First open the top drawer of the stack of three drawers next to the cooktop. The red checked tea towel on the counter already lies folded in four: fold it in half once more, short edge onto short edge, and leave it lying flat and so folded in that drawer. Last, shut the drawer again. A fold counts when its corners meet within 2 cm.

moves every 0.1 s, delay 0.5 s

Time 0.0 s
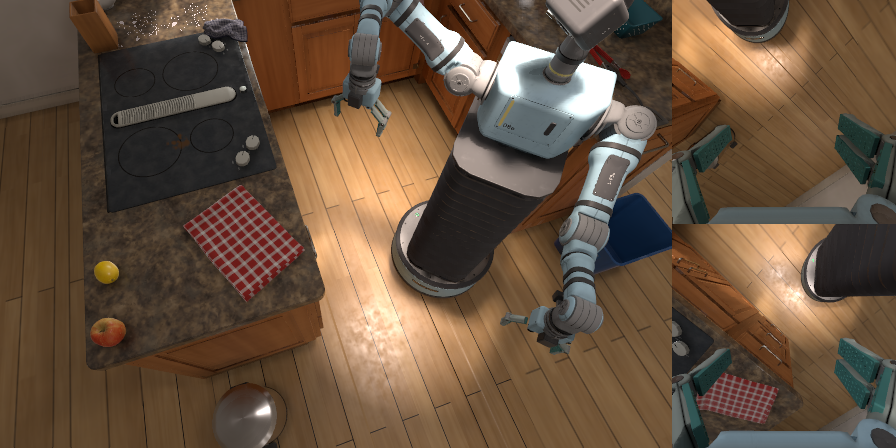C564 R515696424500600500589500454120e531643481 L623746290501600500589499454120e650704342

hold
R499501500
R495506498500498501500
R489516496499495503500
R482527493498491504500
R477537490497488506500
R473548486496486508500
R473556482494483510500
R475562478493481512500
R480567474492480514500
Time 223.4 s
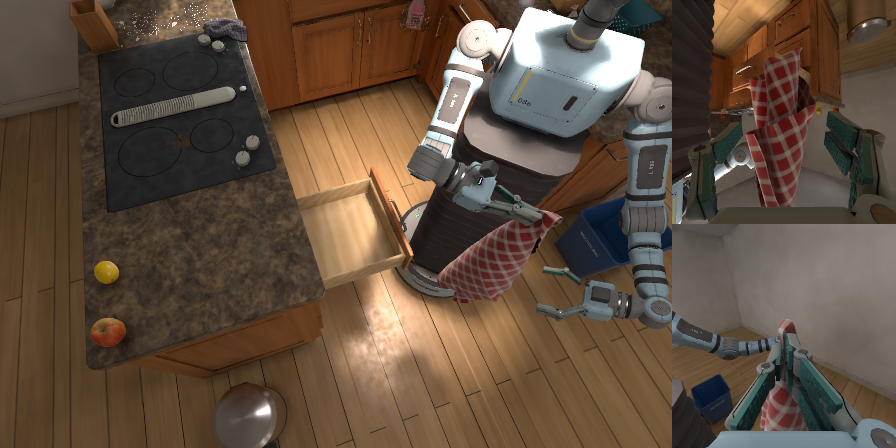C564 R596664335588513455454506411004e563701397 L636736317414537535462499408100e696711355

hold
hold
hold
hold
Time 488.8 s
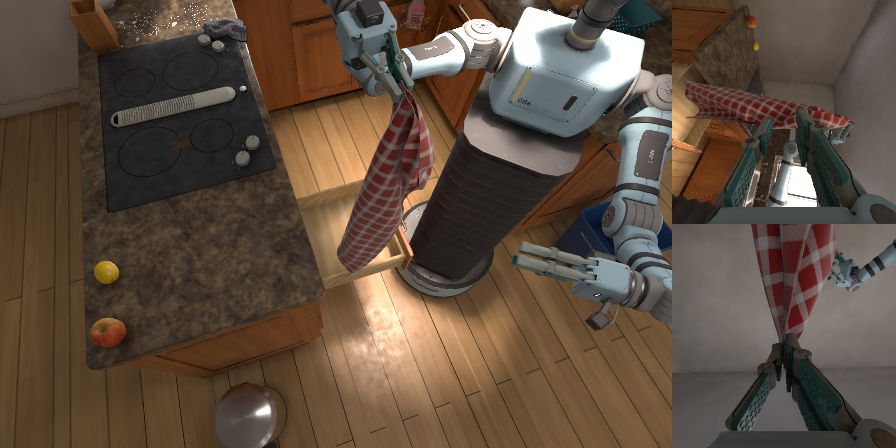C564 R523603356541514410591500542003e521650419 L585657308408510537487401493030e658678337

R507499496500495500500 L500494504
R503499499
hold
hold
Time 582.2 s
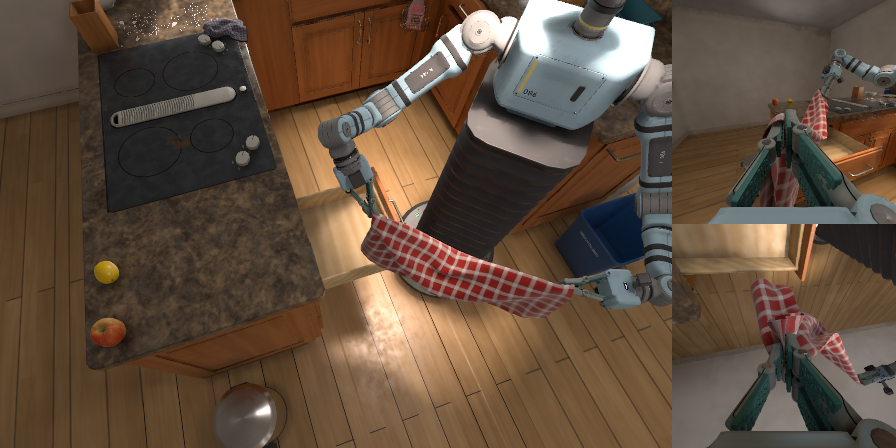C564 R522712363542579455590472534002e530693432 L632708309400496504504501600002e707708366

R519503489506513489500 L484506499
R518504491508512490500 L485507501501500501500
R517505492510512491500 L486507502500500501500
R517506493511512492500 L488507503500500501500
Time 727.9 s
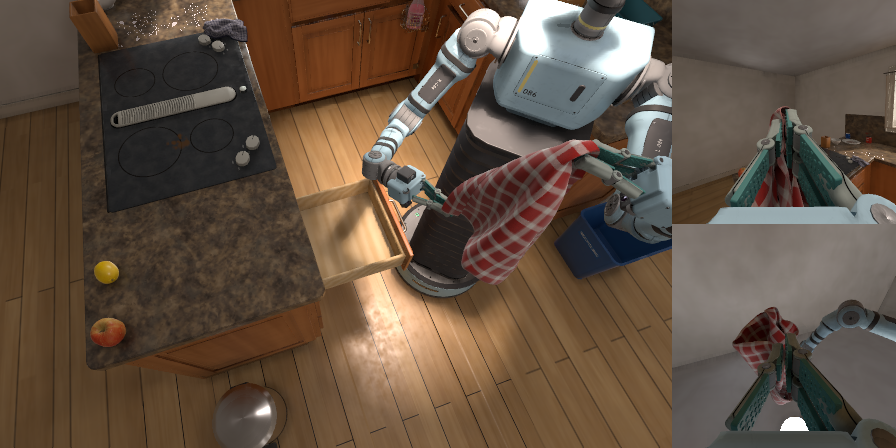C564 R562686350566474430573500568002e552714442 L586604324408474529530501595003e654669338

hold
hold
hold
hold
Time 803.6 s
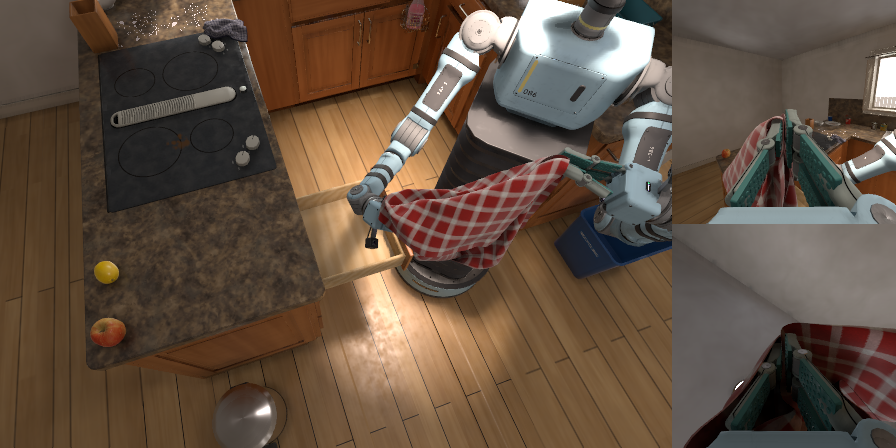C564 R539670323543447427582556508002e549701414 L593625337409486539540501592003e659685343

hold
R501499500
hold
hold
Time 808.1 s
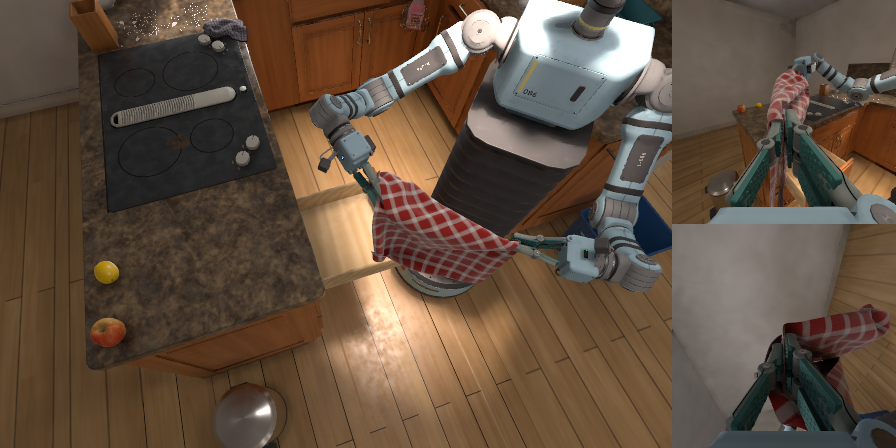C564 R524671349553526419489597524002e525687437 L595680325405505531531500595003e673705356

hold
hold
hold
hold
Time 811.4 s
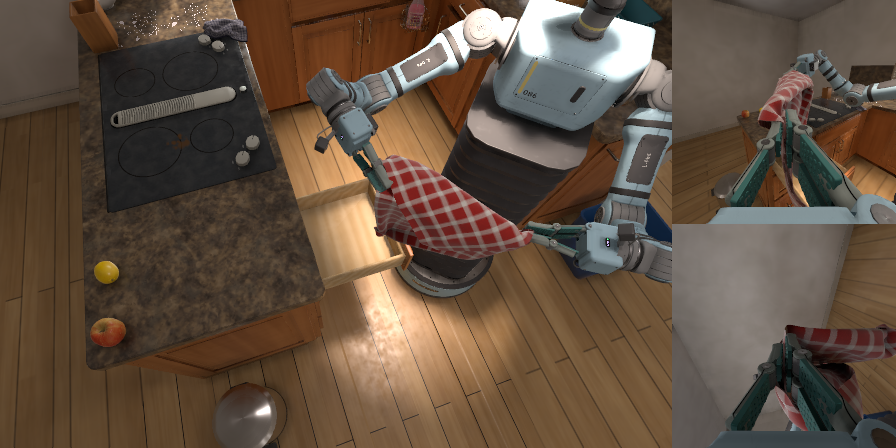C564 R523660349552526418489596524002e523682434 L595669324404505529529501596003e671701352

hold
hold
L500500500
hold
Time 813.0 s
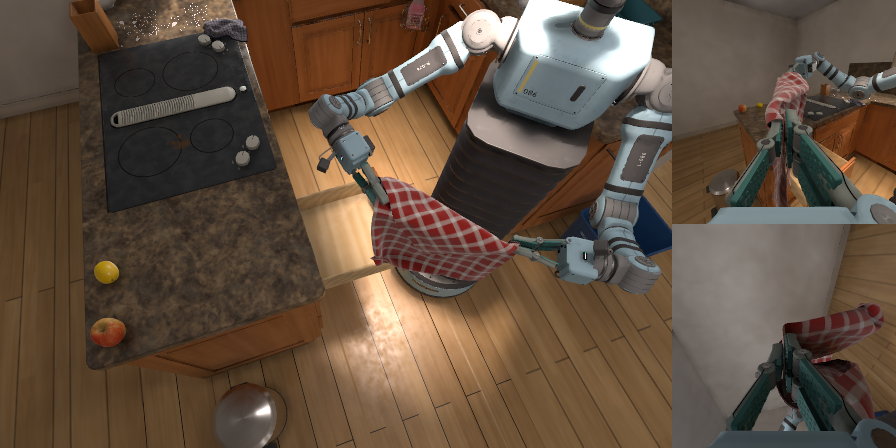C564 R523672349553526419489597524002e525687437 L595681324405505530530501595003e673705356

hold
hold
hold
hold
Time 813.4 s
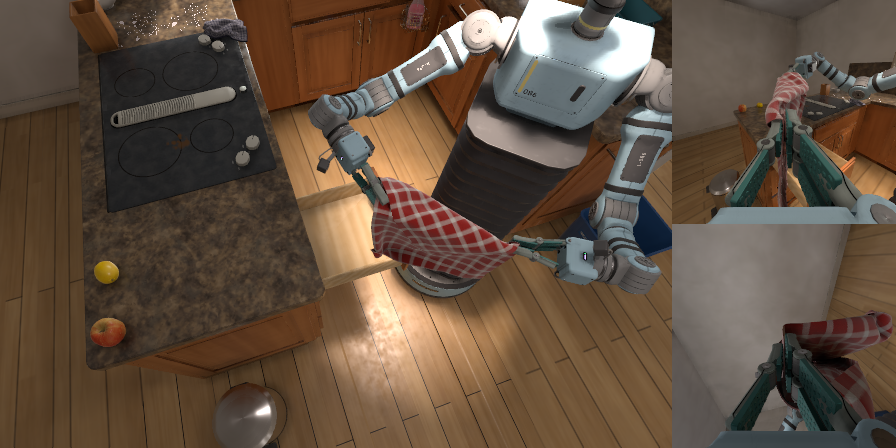C564 R523672349553526419489597524002e525687437 L595681324405505530530501595003e673705356

hold
hold
hold
hold
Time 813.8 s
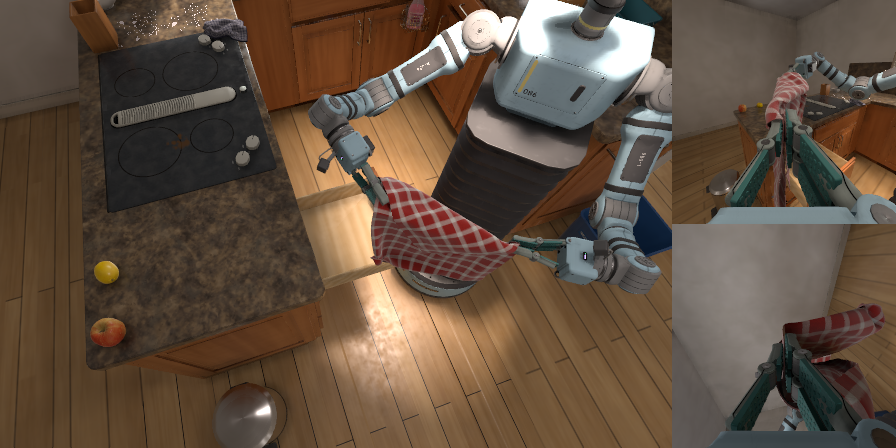C564 R523672349553526419489597524002e525687437 L595681324405505530530501595003e673705356

hold
hold
hold
hold
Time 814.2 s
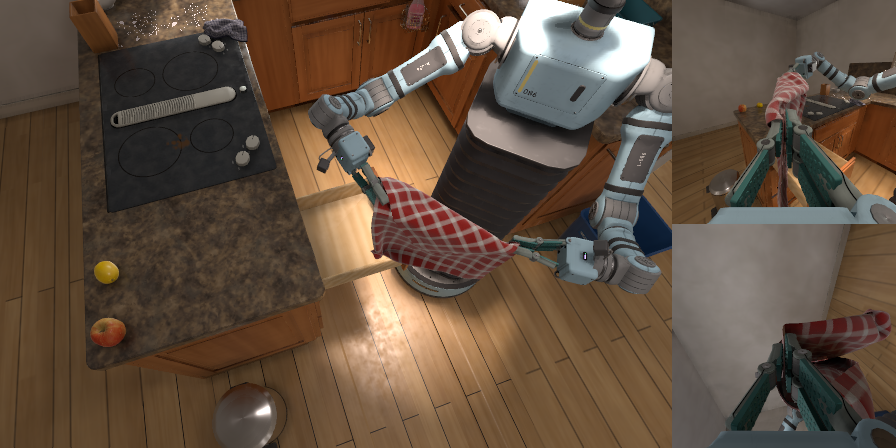C564 R523672349553526419489597524002e525687437 L595681324405505530530501595003e673705356

hold
hold
hold
hold
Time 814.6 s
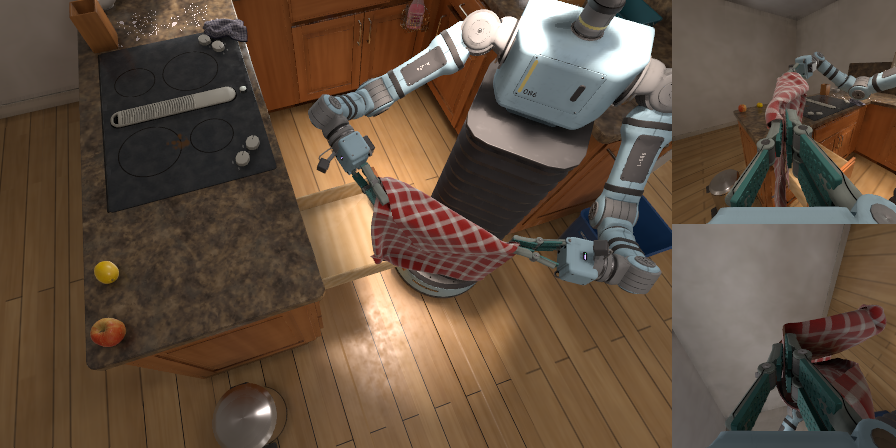C564 R523672349553526419489597524002e525687437 L595681324405505530530501595003e673705356

hold
hold
hold
hold
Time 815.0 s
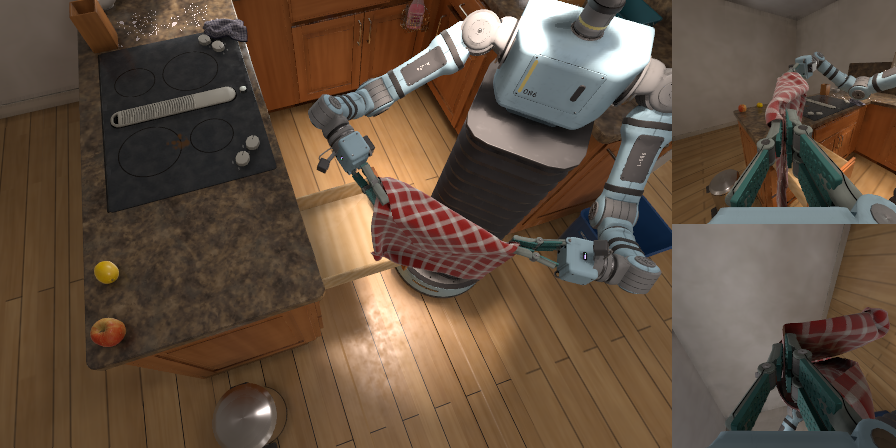C564 R523672349553526419489597524002e525687437 L595681324405505530530501595003e673705356

hold
hold
hold
hold
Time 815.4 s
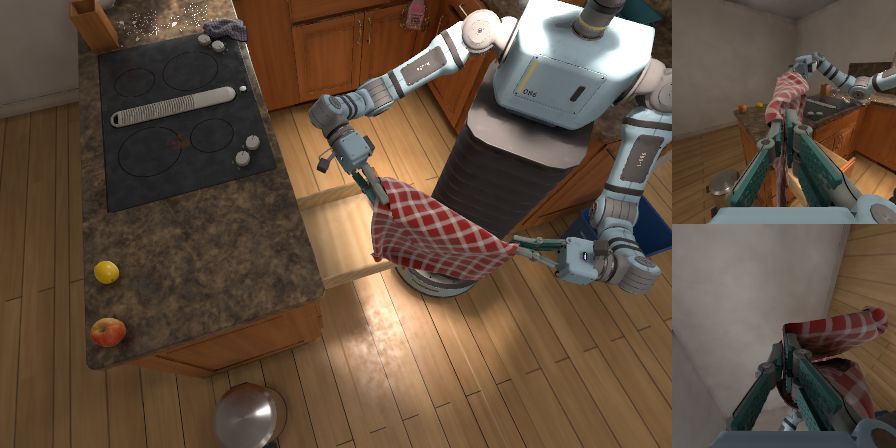C564 R523672349553526419489597524002e525687437 L595681324405505530530501595003e673705356

hold
hold
hold
R504491498501500501500 L500501500500500501500
R508483496 L500503499501500502500
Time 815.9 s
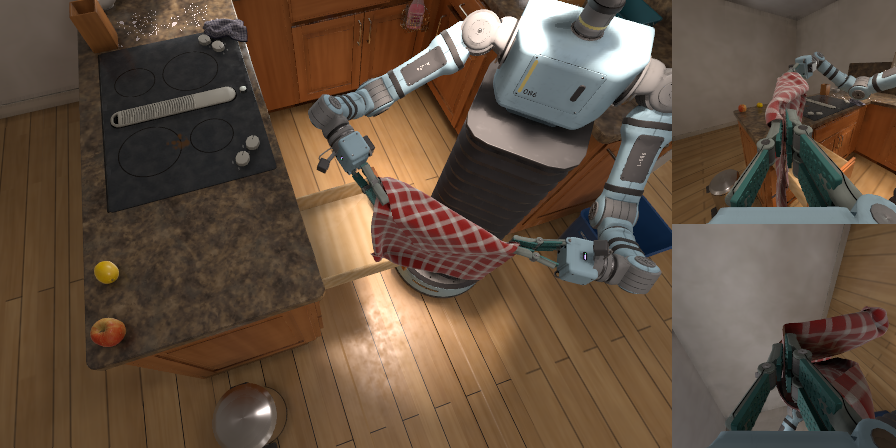C564 R523672349553526419489597524002e525687437 L595681324405505530530501595003e673705356

R511480495501501501500 L500504498501500502500
R511480495 L500504498501500502500
R510480495501501501500 L499504499501500502500
R510479495 L499505500501499503500
R510480494501501500500 L499505499
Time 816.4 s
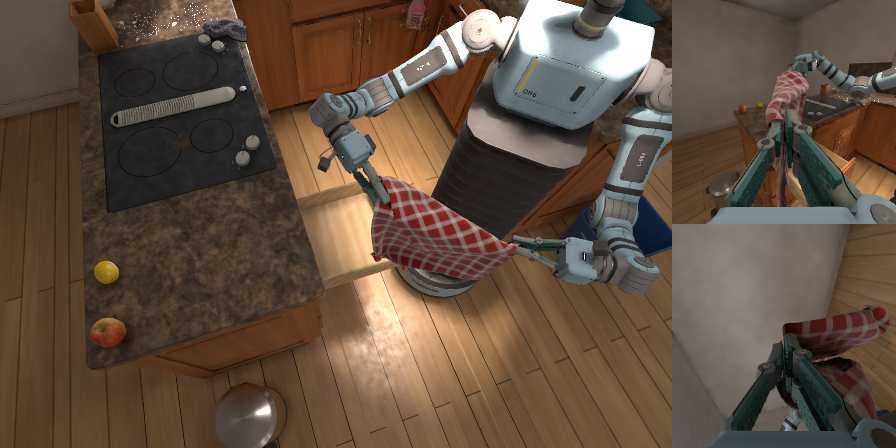C564 R524669348552527419489596525002e525687436 L595681324405504530530501595003e673706356

R511481494 L499504499500500502500
R511480493500501501500 L499504499501500503500
R511480493501501501500 L499505498501500503500
R513480494 L499504497501500502500
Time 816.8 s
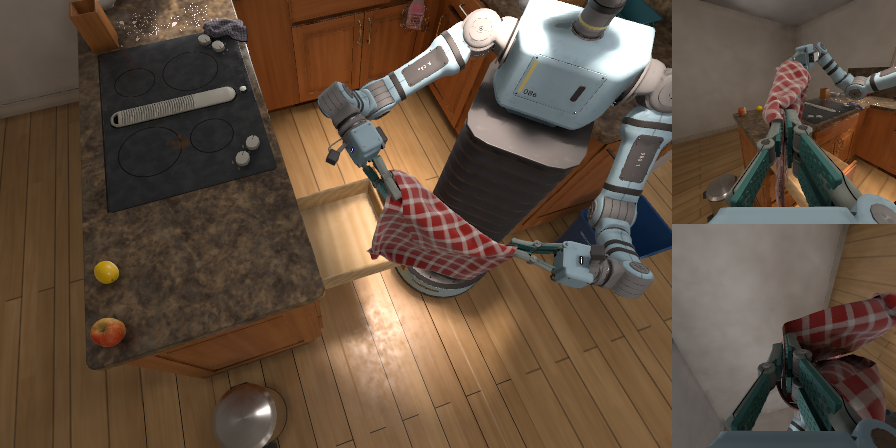C564 R529661346551529419488596527002e525684432 L595683323405500530530500595003e673706357

R514481495500502500500 L499504497501500502500
R513482494500503500500 L499504497501499503500
R514483493500503500500 L499504498501499503500
R515483493500502500500 L498504497501499503500
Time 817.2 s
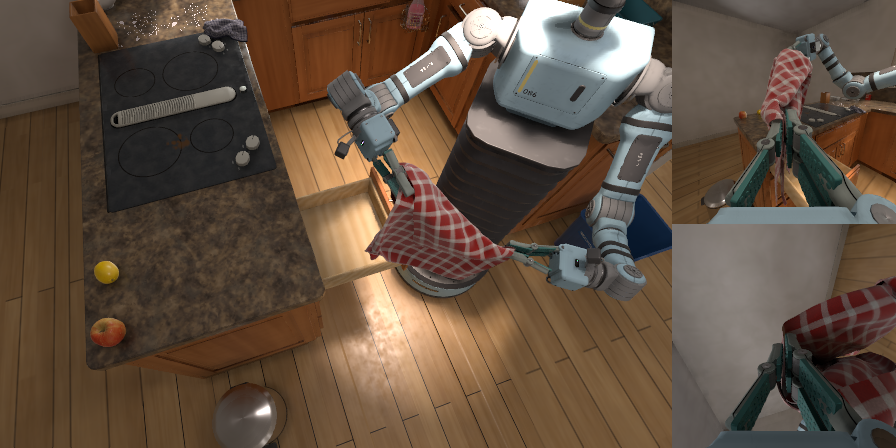C564 R533653343549531419487595528002e526681425 L594685323405496530530500595003e673707358

R515484493500503501500 L498503497501499504500
R515484492501503501500 L498503496501499504500
R516484492501503500500 L498503495501499504500
R516484493500502500500 L498502495501499504500
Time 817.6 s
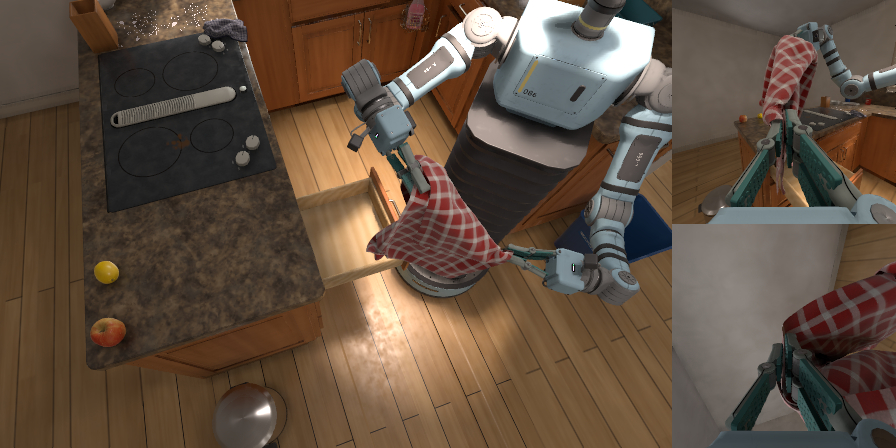C564 R538645340547532417488595530002e528678418 L594687321405492530530500595003e672707358

R516484494500502500500 L498502495501499504500
R516484493500503500500 L498502495501499504500
R515484492500503500500 L498502495501498504500
R515484493500503500500 L498502495501498503500
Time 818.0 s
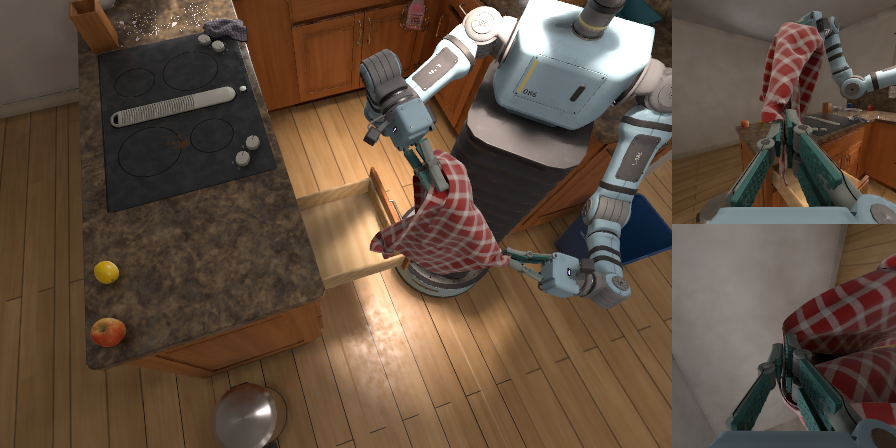C564 R545638337543533416488594531002e531674410 L593688320405485529529501596003e671707359

R514485494500503500500 L498502496501499503500
R509490497 L499502497
L500502499
R500498501 L500501500500499499500
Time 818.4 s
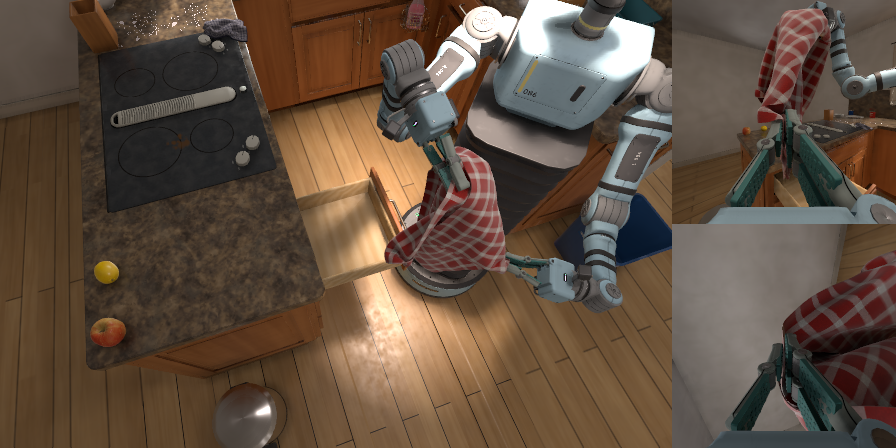C564 R552632334539534415489594532002e537670402 L591689317406478527528501596003e669706358

hold
hold
hold
hold
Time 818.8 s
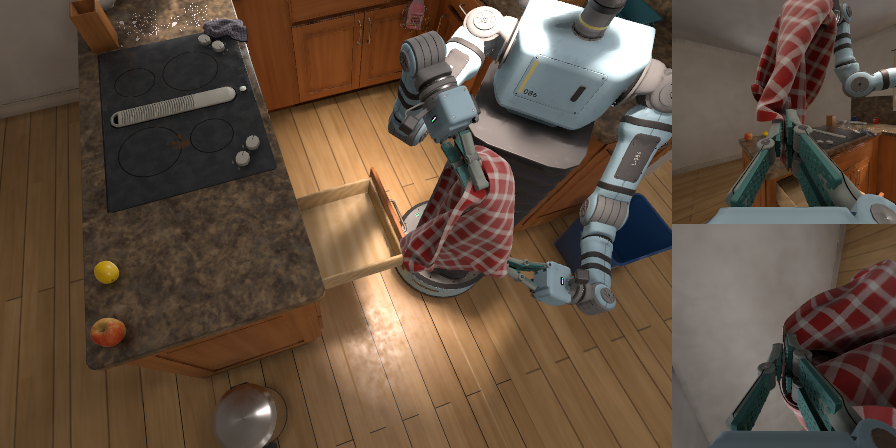C564 R556627331536535414489594533002e542666396 L591690316407474526527501596003e668706357

hold
hold
hold
hold
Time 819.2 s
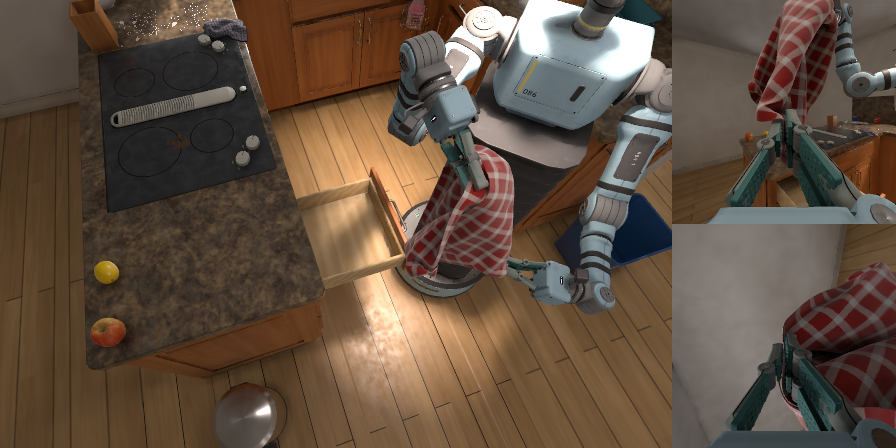C564 R556627331536534413490594533002e542666396 L590689316407474525526501597003e668706358

hold
hold
hold
hold
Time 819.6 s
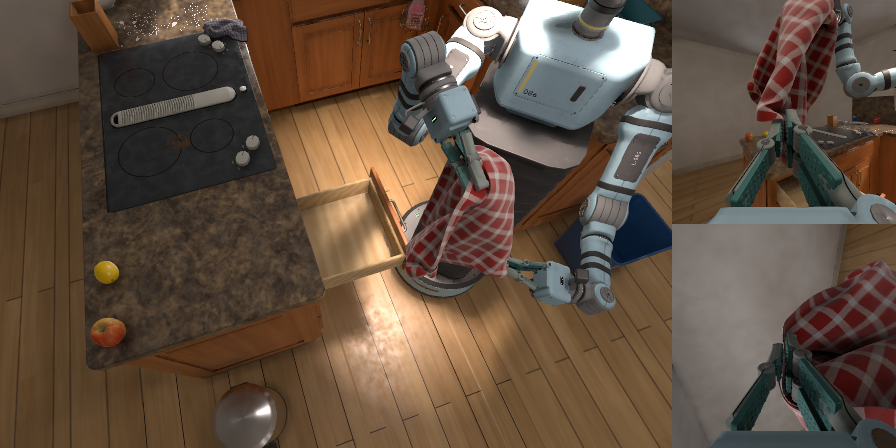C564 R556627331536534413490594533002e542666396 L591689316407474525526501597003e668706358

hold
hold
hold
hold
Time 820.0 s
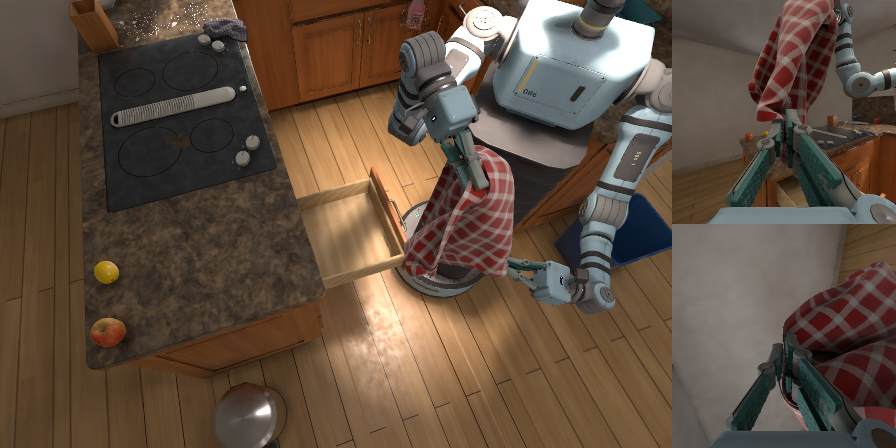C564 R556627331536534413490594533002e542666396 L590689316407474525526501597003e668706358

hold
hold
hold
hold
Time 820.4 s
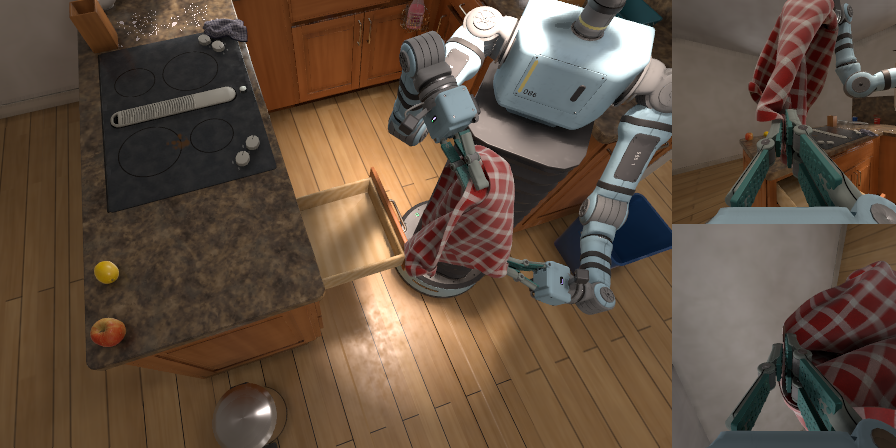C564 R556627331536534413490594533002e542666396 L591689316407474525526501597003e668706358

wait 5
R499498501498498504500
R499498501496496510500
R499498502494494513500
R499497502493494515500
R498497501493494516500
R498497501493494516500
R499497502493494516500
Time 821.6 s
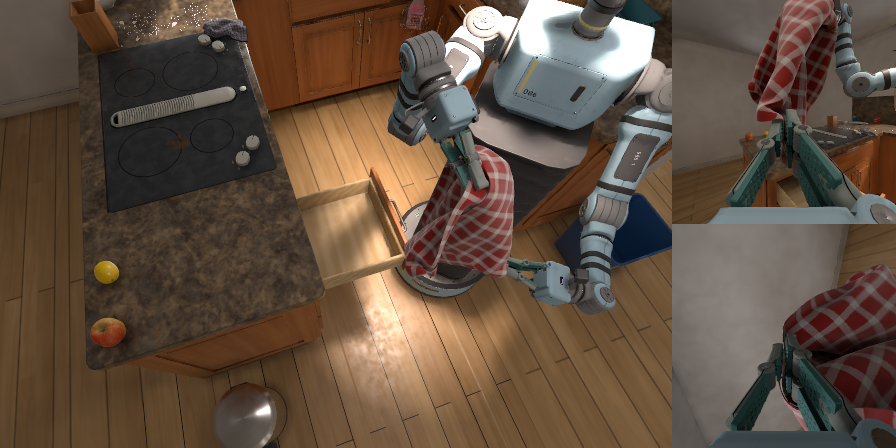C564 R556627331537535414485594531002e542666396 L591689316407474525526501597003e668706358

R499497502493493516500
R499497501493493516500
R498498501492494516500
R498498502492494516500
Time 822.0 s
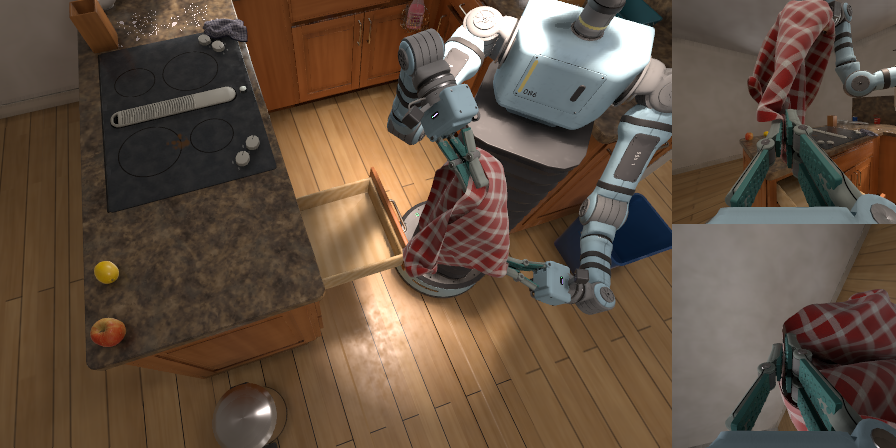C564 R556627332537535414461590520002e542665396 L590690316407474525526501597003e668706358

R499497502493494516500
R499497501493494516500
R499497501493494515500
R499498501492494516500
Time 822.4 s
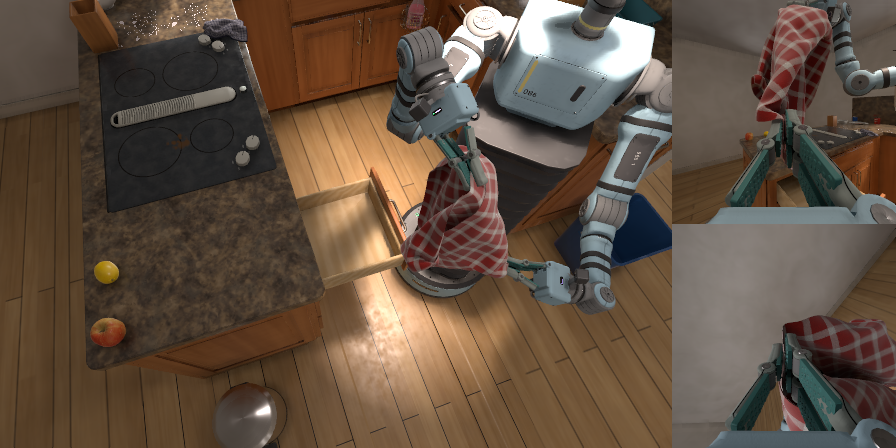C564 R555626332537535414440579507002e541664396 L590689316407474525526501597003e668706358

R499497502493494515500
R499497502493494514500
R499497502495495511500
R499498501497498506500
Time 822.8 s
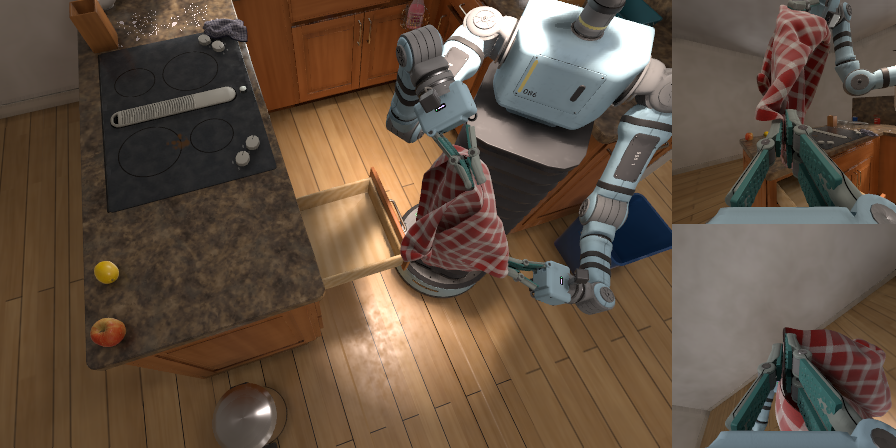C564 R555625332537535414421560491002e541664396 L590689316407474525526501597003e668706358

R499498501498500502500
hold
hold
hold
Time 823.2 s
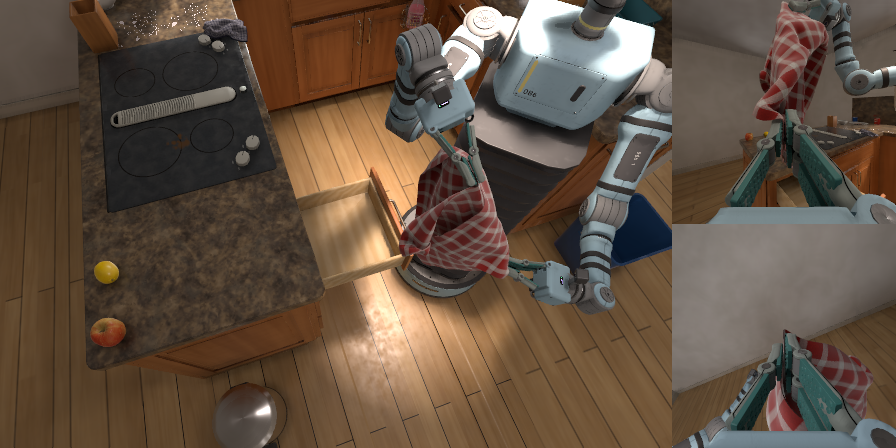C564 R555625333537535414412543480002e540663397 L590689316407473525526501597003e668706358

hold
hold
hold
hold
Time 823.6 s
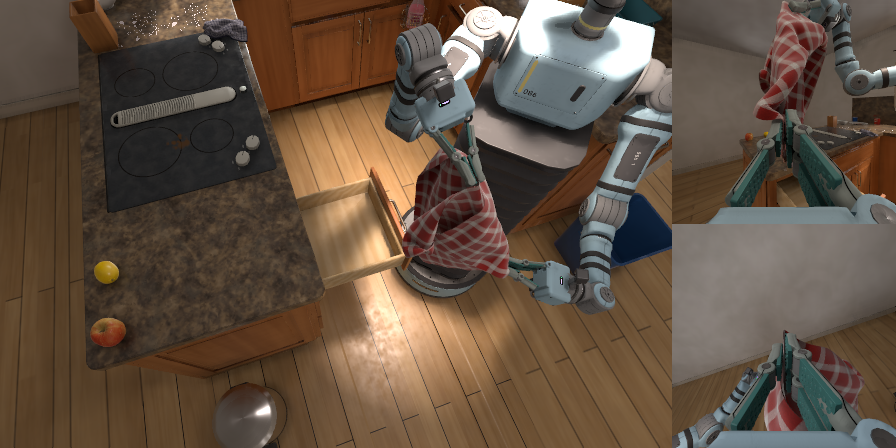C564 R555625333536535414411539478002e540663397 L590689316407473525526501597003e668706358

hold
hold
hold
hold
L500499501
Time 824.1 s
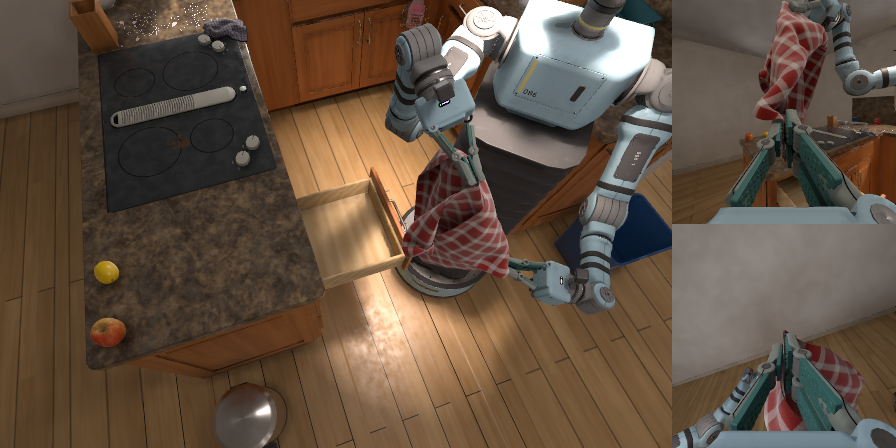C564 R555625333536535414411540478002e540663397 L590689316407473525526501597003e668706358

L498496503
L496494504
R500499501500500500500 L496494504
L497495502
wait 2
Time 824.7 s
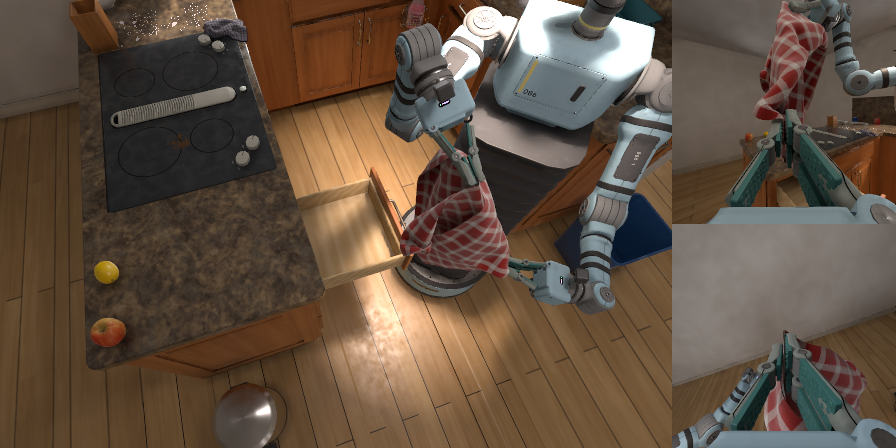C564 R555625333536535414411540478002e540663397 L590689316407474525526501597003e668706358

hold
hold
hold
hold
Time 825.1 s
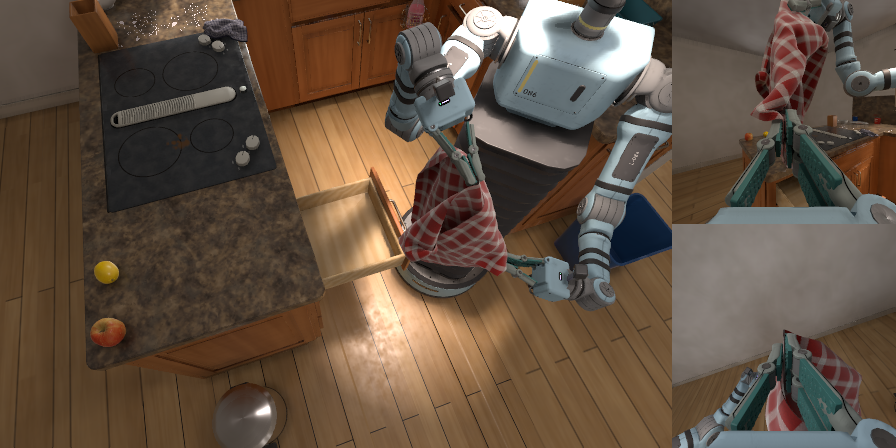C564 R554624333536534413411540478002e540663397 L588687317407475525526501597003e667706359

hold
hold
L500500500500501500500
hold
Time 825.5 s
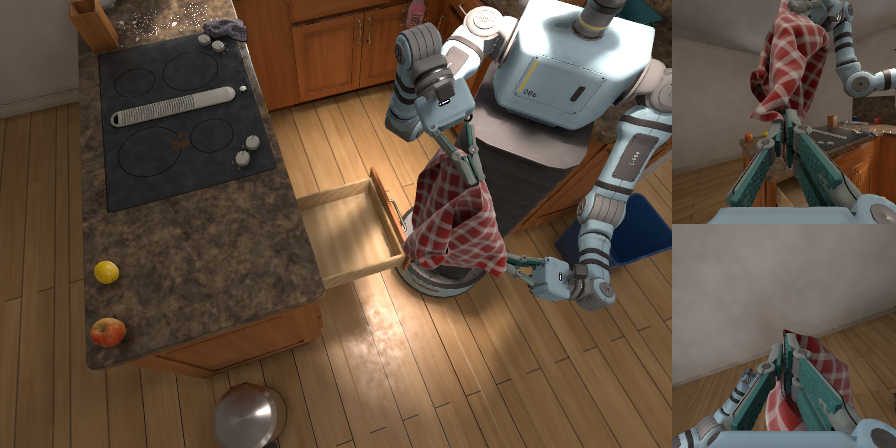C564 R554625333536535413411540478002e540663397 L588687317407475525526501597003e667706358

hold
hold
hold
L501500501
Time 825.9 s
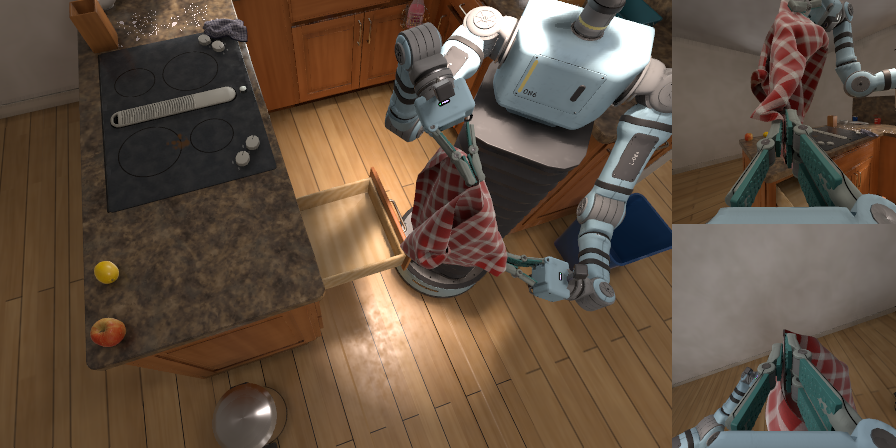C564 R554625333536535413411540478002e540663397 L588687317407475525526501597003e667706358

hold
hold
hold
hold
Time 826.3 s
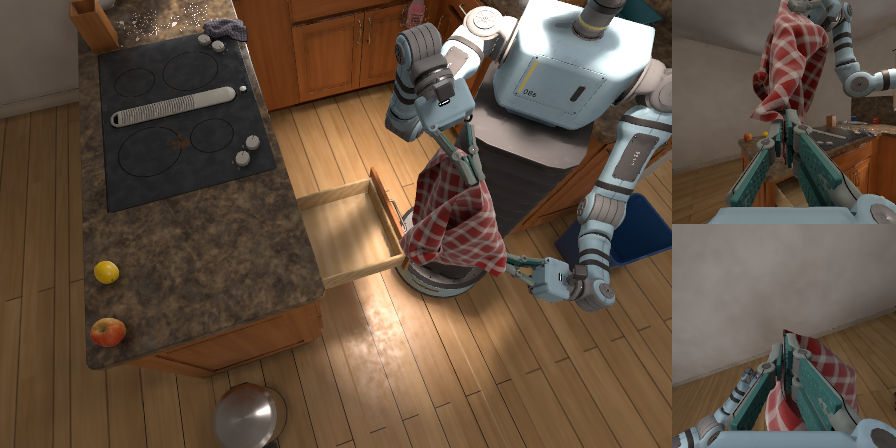C564 R554625333536535414411540478002e540663397 L588687317407475526527501596003e666706358

hold
hold
hold
hold
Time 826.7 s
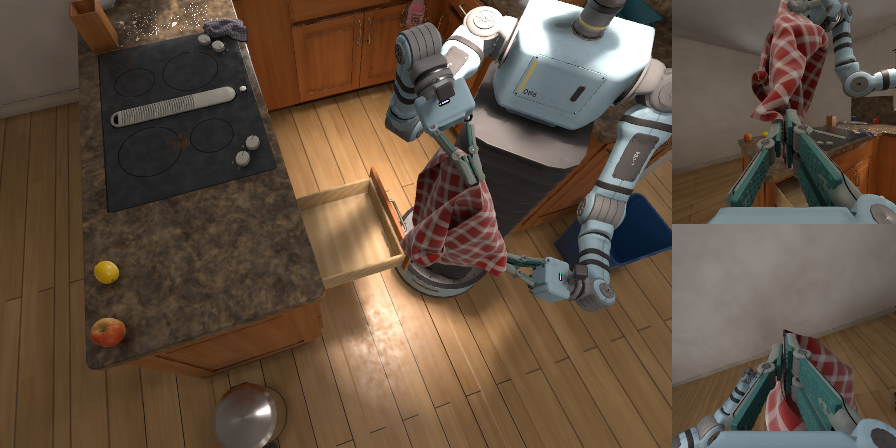C564 R554625333536535413411540478002e540663397 L589687317407475526527501596003e667706358

hold
hold
hold
hold
